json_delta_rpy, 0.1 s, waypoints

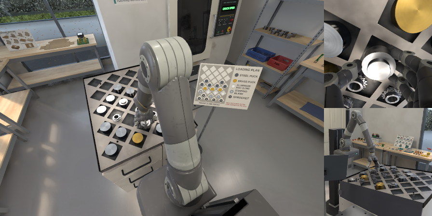R 526 -7 71, 20 -3 -98, 35 94 4, 68, tips 0 -45 176, 30 35 177, 0 46 178, -30 36 178. Base. Head -27 48. Camera 12 120 798, 60 -31 -74, -45 -89 0

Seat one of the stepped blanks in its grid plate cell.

{"arm": {"position": {"x": -1.9, "y": -0.1, "z": -13.5}, "rotation": {"roll": 0.1, "pitch": 0.2, "yaw": 0.1}, "grip": 0.36, "thumb": {"thumb_x": 0.0, "thumb_y": 30.2, "thumb_z": -8.0}, "index": {"index_x": 0.0, "index_y": -11.6, "index_z": -3.3}, "middle": {"middle_x": 0.0, "middle_y": -22.8, "middle_z": -4.3}, "ring": {"ring_x": 0.0, "ring_y": -12.1, "ring_z": -2.5}}, "base": {"forward": 0.2, "left": 0.0, "turn_left": 0.1}, "head": {"pan": 0.7, "tilt": -0.4}}
